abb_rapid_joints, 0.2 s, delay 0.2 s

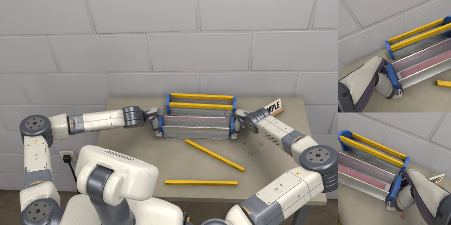R joints 102 52 -122 89 89 -27 45, 650 -248 18, -2 34 -94, 100 5 0, 41, tips 17 8 124, 15 83 125, 6 45 63, -10 43 56, -22 42 51. L joints 87 31 -100 95 51 -53 90, 633 34 19, 2 -34 -94, -100 -6 0, 40, tips 15 -9 124, 14 -84 125, 6 -45 63, -10 -43 56, -22 -42 51. Torso joints 655. Camera -312 -242 1155, 66 17 -73, 16 -98 -8
T_ROB_R: MoveAbsJ [102.4,51.8,-122.1,89.2,89.0,-27.2,44.6], vmax, fine, tool0;
T_ROB_R: g_MoveTo 40.7;
T_ROB_R: Set_thumb [16.5,8.2,124.5];
T_ROB_R: Set_index [14.8,83.3,125.3];
T_ROB_R: Set_middle [6.3,44.6,62.8];
T_ROB_R: Set_ring [-9.8,42.5,56.0];
T_ROB_R: Set_little [-22.1,42.3,50.8];
T_ROB_L: MoveAbsJ [87.2,31.0,-99.5,95.1,51.4,-52.6,89.9], vmax, fine, tool0;
T_ROB_L: g_MoveTo 40.5;
T_ROB_L: Set_thumb [14.6,-8.8,124.3];
T_ROB_L: Set_index [14.1,-83.9,125.4];
T_ROB_L: Set_middle [6.2,-44.7,62.6];
T_ROB_L: Set_ring [-10.2,-42.5,56.1];
T_ROB_L: Set_little [-22.0,-41.8,50.9];
Set_torso [655.3];

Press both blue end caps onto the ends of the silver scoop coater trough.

T_ROB_R: MoveAbsJ [102.5,51.4,-122.1,89.5,88.2,-27.3,45.9], vmax, fine, tool0;
T_ROB_R: g_MoveTo 25.8;
T_ROB_R: Set_thumb [16.6,30.2,121.5];
T_ROB_R: Set_index [16.2,61.4,122.6];
T_ROB_R: Set_middle [6.3,44.6,62.7];
T_ROB_R: Set_ring [-9.9,42.3,56.2];
T_ROB_R: Set_little [-21.5,41.5,51.4];
T_ROB_L: MoveAbsJ [87.1,30.9,-99.6,95.0,51.4,-52.5,89.9], vmax, fine, tool0;
T_ROB_L: g_MoveTo 25.3;
T_ROB_L: Set_thumb [16.0,-30.5,121.7];
T_ROB_L: Set_index [16.3,-62.5,122.7];
T_ROB_L: Set_middle [6.2,-44.5,62.8];
T_ROB_L: Set_ring [-10.7,-42.0,55.9];
T_ROB_L: Set_little [-21.7,-41.8,50.8];
